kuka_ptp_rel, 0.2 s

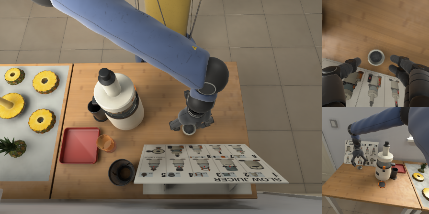R joints 102 8 -112 82 -71 14 59, 827 87 71, 0 0 -100, -26 97 0, 77, tips 0 -51 176, 15 49 178, -15 50 178. Torso joints 605. Base. Camera 1046 -14 855, -35 -2 -94, -1 100 -2

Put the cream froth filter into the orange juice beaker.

PTP_REL {A1 -0.06, A2 -0.11, A3 -0.03, A4 -0.22, A5 0.01, A6 0.02, A7 -0.09}
GRIP(78.0)
